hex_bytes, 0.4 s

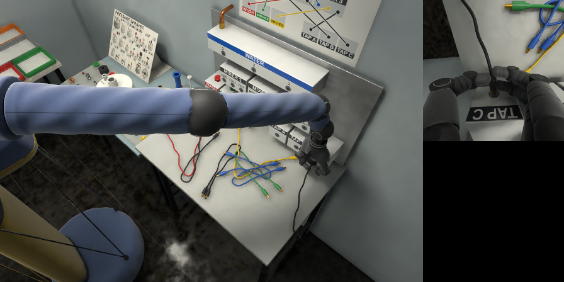R 338 1078 657, 6 100 4, -61 0 79, 5, tips 0 -16 158, 15 6 161, -15 15 161. Base. Camera 1961, -5 80 60, 100 6 0

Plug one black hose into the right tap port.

7EB80280A800800800FFF8008197F38007EE7FA800800800800800800
